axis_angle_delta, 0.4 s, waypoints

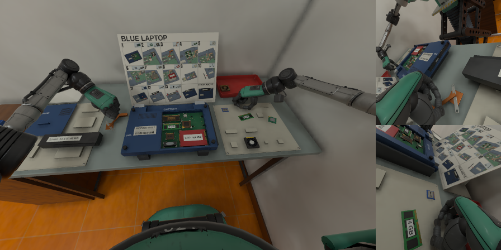R 571 -323 -21, 2 5 -100, 50 86 5, 6, tips 18 32 106, 18 61 108, 7 44 69, -10 40 62, -21 39 56. L 536 276 2, -5 -8 -100, 52 85 -9, 0, tips 18 -39 106, 19 -51 108, 7 -44 68, -10 -41 60, -22 -41 55. Base. Head -6 46. Camera 137 -8 454, 59 -7 -80, -10 -100 1

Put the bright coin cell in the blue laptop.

right position: 0.0 0.0 1.9; gripper: 0.0; thumb: 0.0 0.8 -0.4; index: 0.1 -0.8 -0.4; middle: 0.0 0.0 -0.4; ring: 0.0 0.1 -0.4; little: 0.1 0.1 -0.3
left position: 0.0 0.0 0.0; thumb: 0.0 -0.2 0.0; index: 0.0 0.1 -0.1; middle: 0.0 0.0 0.0; ring: 0.0 0.0 0.0; little: 0.1 0.0 -0.1
base: 0.0 0.0 0.0
